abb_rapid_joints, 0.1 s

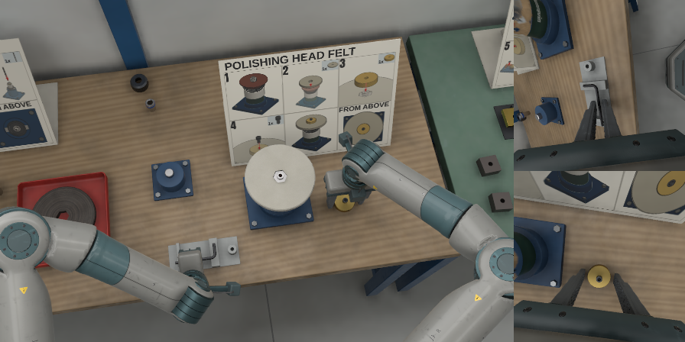R joints 114 57 -124 101 -80 75 -141, 589 -407 15, 0 0 -100, 0 -100 0, 66. L joints 116 3 -118 131 -112 72 42, 488 -22 24, 49 0 -87, -87 0 -49, 13. Torso joints 617. Base. Camera 185 -130 1313, 37 -5 -93, -14 -99 0
T_ROB_R: MoveAbsJ [113.8,57.3,-123.6,101.1,-79.9,74.7,-141.0], vmax, fine, tool0;
T_ROB_R: g_MoveTo 65.8;
T_ROB_L: MoveAbsJ [115.7,3.1,-117.7,130.6,-112.0,72.2,41.9], vmax, fine, tool0;
T_ROB_L: g_MoveTo 13.5;
Set_torso [617.3];
Set_base [0.0,0.0,0.0];

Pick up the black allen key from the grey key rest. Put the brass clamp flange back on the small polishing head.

T_ROB_R: MoveAbsJ [113.8,57.2,-123.5,101.0,-79.8,74.8,-141.1], vmax, fine, tool0;
T_ROB_R: g_MoveTo 25.8;
T_ROB_L: MoveAbsJ [115.7,3.0,-117.6,130.5,-111.8,72.1,41.7], vmax, fine, tool0;
T_ROB_L: g_MoveTo 0.5;
Set_base [0.1,0.0,0.0];
